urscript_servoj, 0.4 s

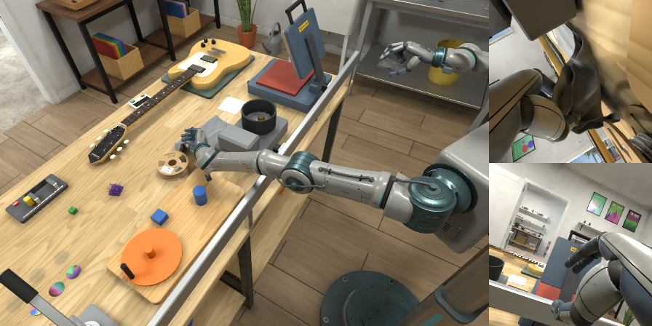R joints 78 97 107 132 76 14 -152, 521 -193 1155, 50 53 -69, 72 19 67, 50, tips 15 15 122, 24 80 123, 7 80 123, -9 31 78, -18 32 70. L joints 84 28 1 21 -89 39 -26, 804 497 927, 81 51 -29, -51 86 9, 0, tips 19 -51 120, 23 -63 123, 4 -46 122, -13 -50 120, -28 -65 107. Torso joints 830. Camera -66 728 1782, 58 -32 -75, -53 -85 -4
servoj([1.3671, 1.6891, 1.8638, 2.3071, 1.3287, 0.2375, -2.6477]) # right
rq_move(119) # right
set_thumb([0.015, 0.015, 0.122]) # right
set_index([0.024, 0.080, 0.123]) # right
set_middle([0.007, 0.080, 0.123]) # right
set_ring([-0.009, 0.031, 0.078]) # right
set_little([-0.018, 0.032, 0.070]) # right
servoj([1.4685, 0.4808, 0.0128, 0.3655, -1.5485, 0.6875, -0.4591]) # left
rq_move(255) # left
set_thumb([0.019, -0.051, 0.120]) # left
set_index([0.023, -0.063, 0.123]) # left
set_middle([0.004, -0.046, 0.122]) # left
set_ring([-0.013, -0.050, 0.120]) # left
set_little([-0.028, -0.065, 0.107]) # left
set_torso([0.830])

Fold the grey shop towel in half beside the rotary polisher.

servoj([1.3671, 1.6881, 1.8636, 2.3065, 1.3273, 0.2375, -2.6466]) # right
set_middle([0.006, 0.080, 0.123]) # right
set_little([-0.018, 0.032, 0.071]) # right
servoj([1.4508, 0.4654, -0.1392, 0.3225, -1.7124, 0.7390, -0.2233]) # left
set_thumb([0.022, -0.081, 0.097]) # left
set_index([0.020, -0.042, 0.115]) # left
set_middle([0.006, -0.036, 0.116]) # left
set_little([-0.027, -0.066, 0.107]) # left
